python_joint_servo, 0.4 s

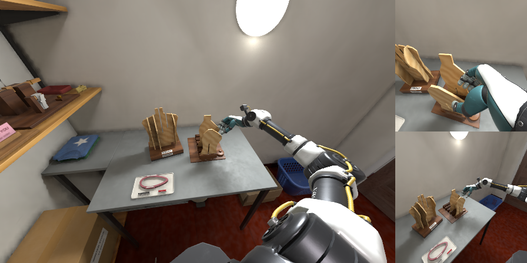R joints 8 73 88 96 -45 29, 515 -510 239, 29 64 -71, 91 -42 -1, 39, tips 15 20 124, 21 74 125, 4 74 126, -13 74 122, -27 76 109. Torso joints 361. Base. Head -33 36. Camera 78 -54 696, 66 -44 -61, -54 -84 1
arm.servo_j([0.134, 1.270, 1.527, 1.683, -0.783, 0.509])
arm.gripper.move(0.039)
arm.move_thumb(0.015, 0.020, 0.124)
arm.move_index(0.021, 0.074, 0.125)
arm.move_middle(0.004, 0.074, 0.126)
arm.move_ring(-0.013, 0.074, 0.122)
arm.move_little(-0.027, 0.076, 0.109)
torso.move(0.361)
base.move(0.000, 0.000, 0.000)
head.move(-0.575, 0.629)

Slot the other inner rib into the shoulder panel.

arm.servo_j([0.122, 1.274, 1.515, 1.721, -0.759, 0.468])
base.move(0.000, 0.000, -0.001)
